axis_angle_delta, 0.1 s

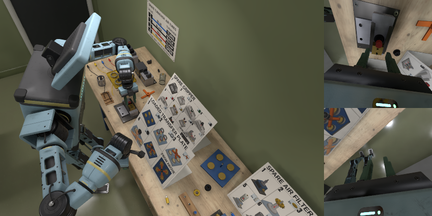R 325 -347 171, 0 0 -100, 0 -100 0, 31. L 355 98 105, 9 -20 -98, 93 37 1, 45. Base. Camera 399 -783 1170, 11 61 -79, 99 -10 6

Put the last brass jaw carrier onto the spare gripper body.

right position: 0.0 0.0 0.0
left position: 0.2 3.9 0.8; rotation: 0.22 0.05 -0.97 18.6
base: 0.0 0.0 0.0
